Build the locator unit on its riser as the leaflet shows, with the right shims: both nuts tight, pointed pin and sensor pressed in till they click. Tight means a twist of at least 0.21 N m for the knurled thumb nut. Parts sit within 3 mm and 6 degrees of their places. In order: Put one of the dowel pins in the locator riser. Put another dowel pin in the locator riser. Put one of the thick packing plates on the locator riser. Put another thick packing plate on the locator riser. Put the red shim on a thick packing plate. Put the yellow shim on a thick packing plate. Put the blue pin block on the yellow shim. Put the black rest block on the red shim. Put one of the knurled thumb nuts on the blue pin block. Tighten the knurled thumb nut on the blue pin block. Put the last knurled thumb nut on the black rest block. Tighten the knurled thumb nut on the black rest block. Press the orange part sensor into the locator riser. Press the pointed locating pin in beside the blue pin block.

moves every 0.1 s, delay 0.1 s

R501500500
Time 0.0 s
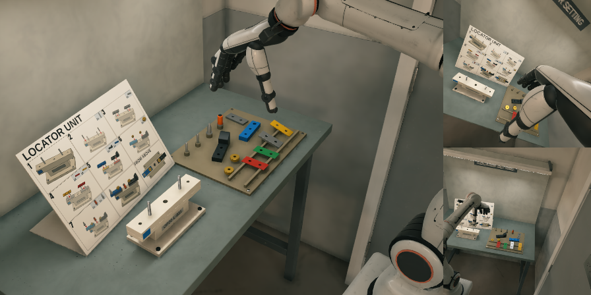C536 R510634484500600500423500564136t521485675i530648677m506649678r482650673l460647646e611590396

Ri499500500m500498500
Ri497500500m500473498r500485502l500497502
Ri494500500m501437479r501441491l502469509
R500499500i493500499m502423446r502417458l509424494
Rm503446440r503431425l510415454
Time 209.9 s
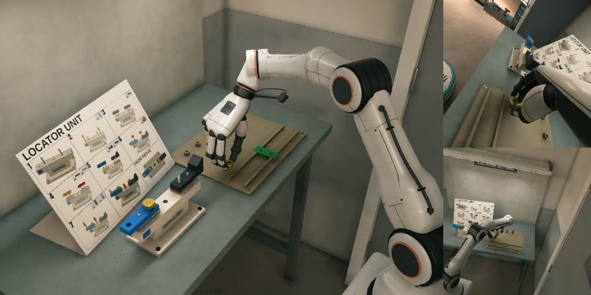C536 R503710524500600500428500431018t521547676i534590678m508583677r486558584l470558576e570616463

Rt502523492i498486496
R501496499500501500500r500502498l500501498
R498482497500505500500t503523492
R495467495500509500500
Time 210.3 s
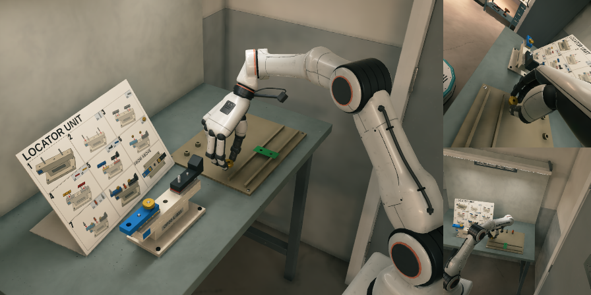C536 R502710524500600500427500431017t521548676i535590678m509582677r486559581l469559573e570616463

R492458489500513500500t503522493r500502499
R489458484500515500500
R484461478501516501500
R480466474501516501500
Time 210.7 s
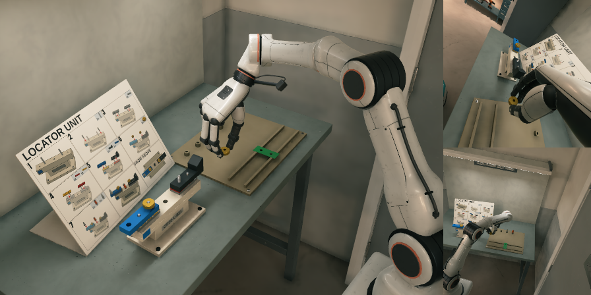C536 R499694520500600499416500446017t521548676i535590678m509582677r486561580l469559572e574608454

R476472469500516501500
R473478466500516501500
R471483464500516501500
R470488462501516501500
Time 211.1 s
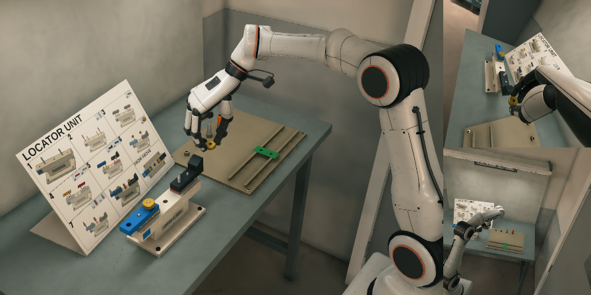C536 R487682505500600499404500471017t521548676i535590678m509582677r486561580l469559572e578597436

R471495462501516501500t504522492i497485495
R472500462501516502500
R477506469501513502500
R483510476500510501500
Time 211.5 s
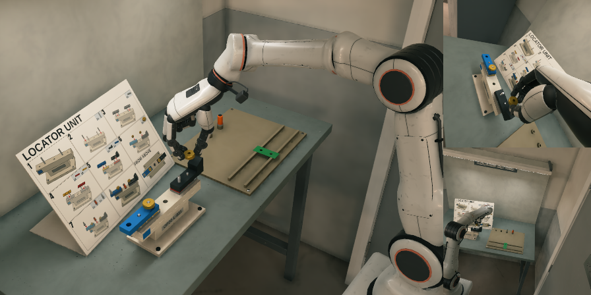C536 R476680491500600500400500492017t521548676i534590678m509582677r486561580l469559572e580594427

R491512487500506501500
R497513494501503501500
R500507498
R501502498500501501500
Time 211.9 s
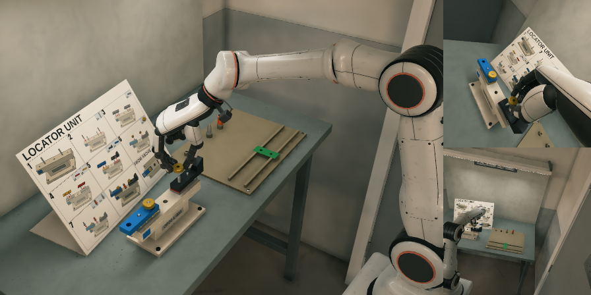C536 R471686484499600501400499503017t521548676i534590678m509582677r486561580l469559572e580593423

hold
hold
R501499500
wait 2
R502499501
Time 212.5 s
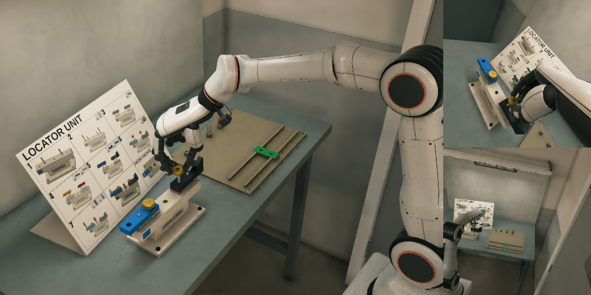C536 R470686484499600501400499504017t521548676i534590678m509582677r486561580l469559572e580593423

hold
hold
hold
R501501499
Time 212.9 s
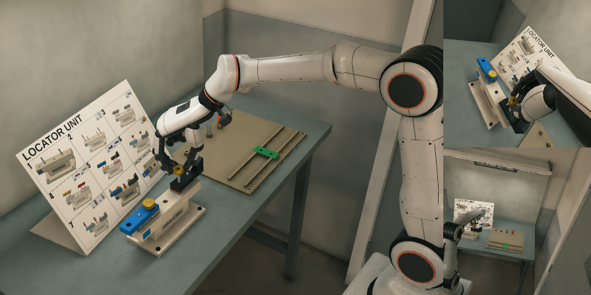C536 R471686484499600501400499504017t521548676i534590678m509582677r486561580l469559572e580593423

R502504499
R502505499t504522493i497484495m500493497
R502503500
R501502500
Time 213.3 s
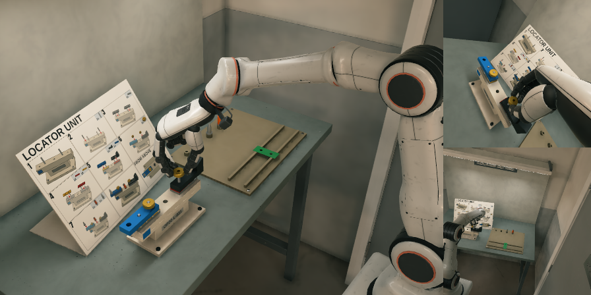C536 R471688484499600500400499504017t522548676i534590678m509582677r486561580l469559572e580593423

R501502500
hold
hold
hold
R501502500
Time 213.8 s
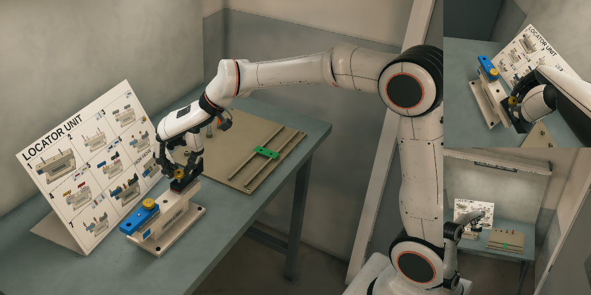C536 R471689484499600501400499504017t522547676i534590678m509582677r486561580l469559572e580593424

R502504500
R502505500
R501503499
hold
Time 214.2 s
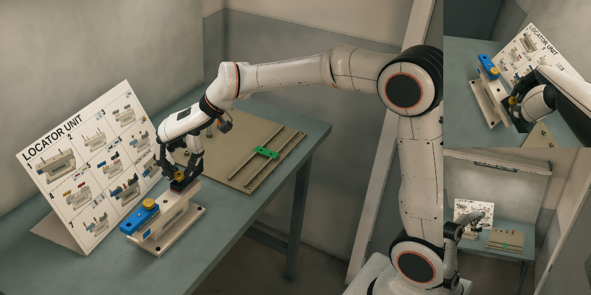C536 R471691484499600501400499504017t522547676i534590678m509582677r486561580l469559572e580593424

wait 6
Rt502511497i498492498m500497499
Rt501500500i500499500m500499500
Rt500499500i500501500m500501500
Rt500499500i500501500m500502500
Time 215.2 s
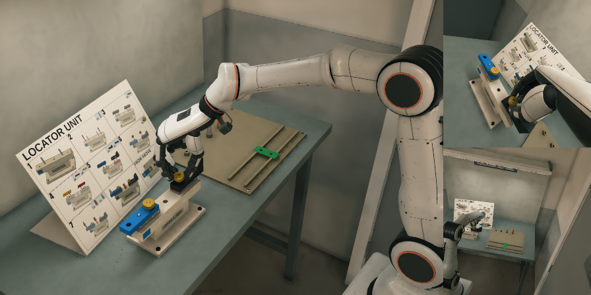C536 R471691484499600501400499504020t522546676i534591678m509583678r486561580l469559572e579593424

Rt500499499i500502499m500502499
Rt500498500i500503500m500502500
Rt500491500i500509500m500512500r500497504l501498504
Rt500486501i500513500m500520500r500496505l500498504
